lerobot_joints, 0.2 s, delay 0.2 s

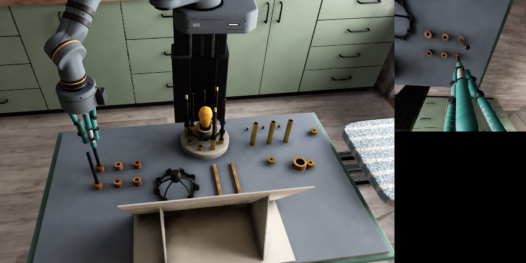R joints 56 -28 59 72 -15 56 -100, 556 -348 150, 0 0 -100, 84 -54 0, 21. Torso joints 881. Base. Camera 1279 -61 863, -72 3 -69, 3 100 1
{"j1.pos": 56.4, "j2.pos": -28.4, "j3.pos": 59.4, "j4.pos": 72.4, "j5.pos": -15.0, "j6.pos": 56.2, "j7.pos": -100.0, "grip.pos": 17, "t1.pos": 881.2, "forward.pos": 0.0, "left.pos": 0.0, "turn_left.pos": 0.0}

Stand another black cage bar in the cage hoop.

{"j1.pos": 56.4, "j2.pos": -28.4, "j3.pos": 59.3, "j4.pos": 72.5, "j5.pos": -14.9, "j6.pos": 56.1, "j7.pos": -99.9, "grip.pos": 5, "t1.pos": 881.2, "forward.pos": 0.0, "left.pos": 0.0, "turn_left.pos": 0.0}
